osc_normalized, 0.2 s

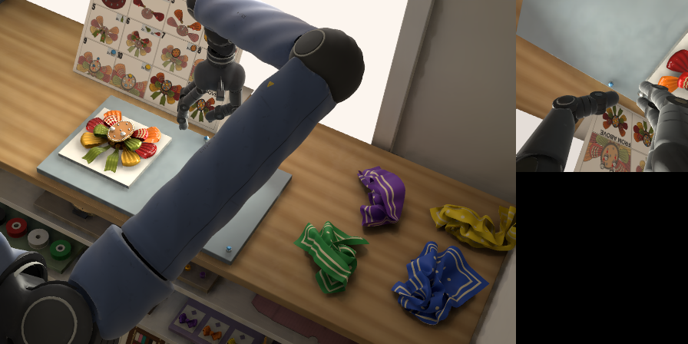R 803 -91 91, 0 0 -100, -46 89 0, 37, tips 0 15 160, 15 74 179, -15 75 177. Camera -436 -730 1416, 63 27 -73, 47 -88 8

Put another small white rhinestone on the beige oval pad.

[-0.039, 0.125, 0.021, 0.008, -0.001, 0.169, 0.51, 0.000, 0.000, 0.000, 0.000, 0.000, 0.000, 0.000, 0.000, 0.000]
